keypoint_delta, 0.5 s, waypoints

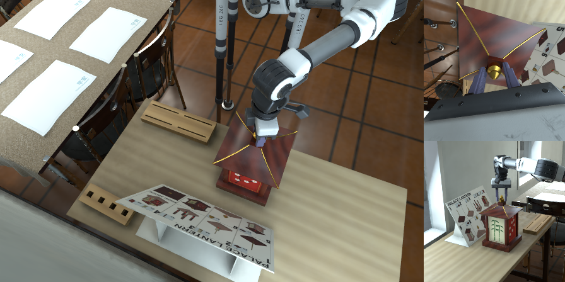R 113 636 367, 0 100 0, 5 0 -100, 37. Base. Camera 929, -2 88 48, 100 3 0

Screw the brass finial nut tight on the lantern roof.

R499501500500500501500500501 B500500500
